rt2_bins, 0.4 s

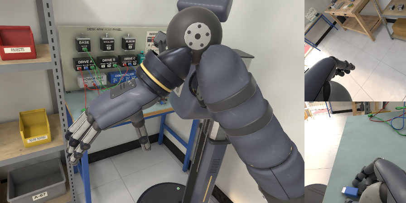R 46 -479 14, -6 67 -74, 100 9 0, 16, tips 16 25 124, 16 69 126, 6 43 74, -10 40 66, -21 39 60. L 389 470 432, 0 0 -100, -100 0 0, 96, tips 15 12 123, 21 -106 124, 4 -106 125, -13 -107 122, -28 -104 102. Base. Camera 389 745 666, -19 -87 -46, -98 17 9

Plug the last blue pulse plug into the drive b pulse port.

0 128 128 128 128 128 128 228 128 131 129 127 124 128 128 128 128 128 128 128 128 128 128 128 128 128 128 128 128 0 128 128 128 128 128 128 128 128 128 128 128 128 128 128 128 128 128 128
